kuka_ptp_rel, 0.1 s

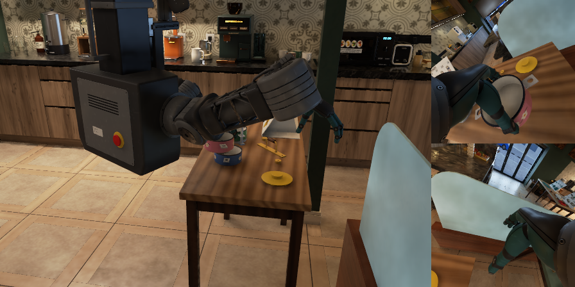R joints 30 118 -15 138 -97 90 -65, 362 -445 1054, 14 5 -99, 26 -96 -1, 96, tips 15 -12 123, 21 106 124, 4 106 125, -13 107 122. L joints 96 32 -99 134 50 -68 75, 380 -35 925, 6 -5 -100, -80 59 -8, 96, tips 16 17 120, 21 -113 120, 4 -112 123, -13 -110 120. Torso joints 416. Base. Camera -628 -878 1438, 70 60 -38, 65 -76 0

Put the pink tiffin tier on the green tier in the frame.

R: PTP_REL {A1 0.01, A2 0.00, A3 -0.06, A4 0.03, A5 -0.04, A6 -0.03, A7 0.03}
L: PTP_REL {A1 1.16, A2 1.89, A3 0.63, A4 -1.89, A5 2.67, A6 1.04, A7 -3.55}
L: SET_thumb({thumb_x -1.4, thumb_y 0.9, thumb_z 0.2})
L: SET_index({index_x 0.0, index_y 1.3, index_z 0.5})
L: SET_middle({middle_x 0.8, middle_y 1.2, middle_z 0.6})
L: SET_ring({ring_x -0.5, ring_y 2.5, ring_z 1.5})
